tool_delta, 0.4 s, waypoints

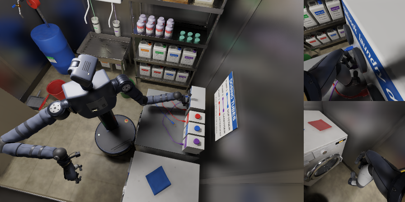R -431 1119 65, 25 97 4, 16 0 -99, 17, tips 17 24 106, 17 69 107, 6 44 74, -10 40 66, -22 39 59. L 369 1263 696, 38 86 -34, -21 -28 -94, 16, tips 17 -25 107, 17 -68 108, 6 -44 67, -10 -41 59, -22 -40 53. Base. Camera 1303, 3 87 49, 100 -4 0

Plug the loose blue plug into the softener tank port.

R500500500500500500501t500500500i500500500m500500499r500500499l501500500 L499503491500500500501t500500500i500498500m500501507r500500505l501501505 B500500500
